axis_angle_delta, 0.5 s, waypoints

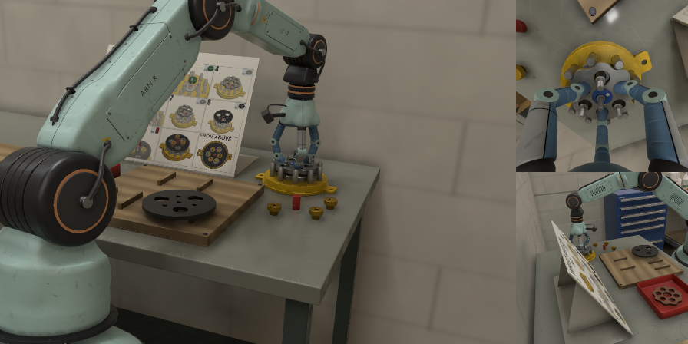R 482 -360 53, 0 0 -100, 100 9 0, 40, tips 0 -28 146, 24 14 146, -25 15 146. Base. Camera -703 -244 409, 95 -3 -31, -1 -100 6

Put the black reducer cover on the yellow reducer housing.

position: -0.8 0.7 4.9; gripper: 5.1; thumb: 0.0 -0.6 0.0; index: 0.6 0.3 0.0; middle: -0.5 0.3 0.0
base: 0.0 0.0 0.0
